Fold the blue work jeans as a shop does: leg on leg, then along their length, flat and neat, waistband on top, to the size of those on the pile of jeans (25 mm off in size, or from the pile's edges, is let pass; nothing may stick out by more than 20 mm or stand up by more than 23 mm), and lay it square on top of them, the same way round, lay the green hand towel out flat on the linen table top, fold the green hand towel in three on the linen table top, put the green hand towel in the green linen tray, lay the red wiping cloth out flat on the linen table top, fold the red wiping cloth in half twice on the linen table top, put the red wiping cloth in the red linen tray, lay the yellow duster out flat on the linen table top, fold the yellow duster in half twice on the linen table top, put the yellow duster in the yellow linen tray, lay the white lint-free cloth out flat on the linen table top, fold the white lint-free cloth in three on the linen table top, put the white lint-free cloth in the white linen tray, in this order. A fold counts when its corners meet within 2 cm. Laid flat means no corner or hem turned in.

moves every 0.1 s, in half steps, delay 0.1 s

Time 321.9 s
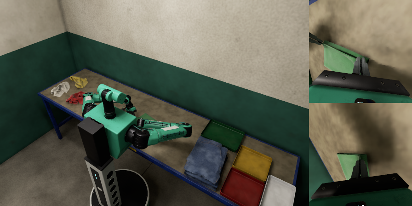C539 R491859585539584538441555441003e558805538 L451859624533588466437547562003e340812649

R499516496 L498514497502500499500
hold
hold
hold
R498498497495500506506 L497496499505500504506
R498498497489500512512e510488490 L496496501507500507512
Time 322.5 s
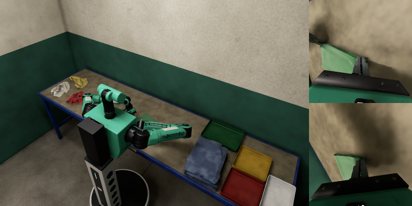C539 R491862585539584538441555441003e558807537 L451861624533588466438547562003e339813648

R498496497486500515500 L497496499508500509500
R499496498486500515507 L497496499508500509507
R496496498486500515500 L496494501510500508500
R495496496486500515500 L494496502510500508500
R493496493489500512500 L492496506507500507500
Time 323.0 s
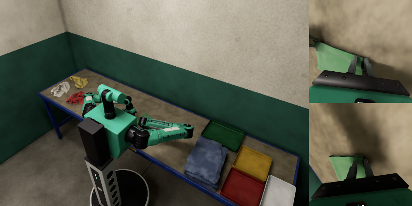C539 R490862584528592527435539435022e560804534 L450861624527593474435538566022e342812650

R489496488493500507503 L488496508505500507500
R487496485495500506500 L485494510503500505500
R484496484495500506500 L486494512505500504505
R485496486493500507500 L486494512505500504500
R487494485493500507503 L487494509506502505500
